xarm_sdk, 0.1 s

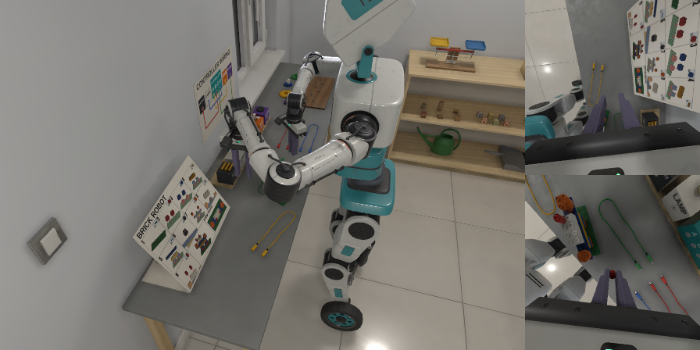R 314 -122 862, 1 -1 -100, 68 -73 1, 14. L 409 271 1050, 0 0 -100, 100 0 0, 30. Base. Camera 66 1166 1897, 22 -71 -67, -96 -27 -3
right.set_servo_cartesian([314.3, -122.1, 862.3, 179.6, 0.0, 42.7])
right.set_gripper_position(95)
left.set_servo_cartesian([409.0, 271.4, 1049.7, -180.0, -0.1, 90.0])
left.set_gripper_position(196)
base.move(0.0, 0.0, 0.0)

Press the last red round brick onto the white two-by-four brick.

right.set_servo_cartesian([301.6, -68.6, 875.3, 180.3, 0.1, 50.2])
right.set_gripper_position(0)
left.set_servo_cartesian([409.2, 271.4, 1049.4, -180.0, 0.0, 90.0])
base.move(0.1, -0.1, 0.0)
